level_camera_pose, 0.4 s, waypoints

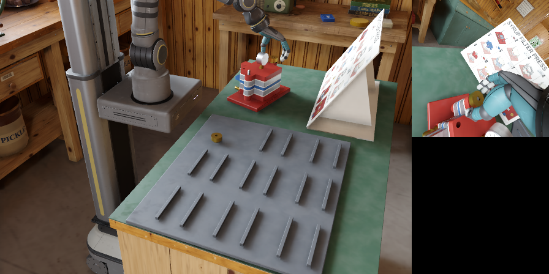R 226 533 1305, 0 100 0, 100 0 -8, 47, tips 13 10 104, 18 69 106, 3 69 105. Base. Camera 657, 0 55 84, 100 1 0
R557633576500600500600500492047t500500500i500500500m500500500 B500500500

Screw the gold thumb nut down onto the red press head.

R557633576500600500580500559047i501499501
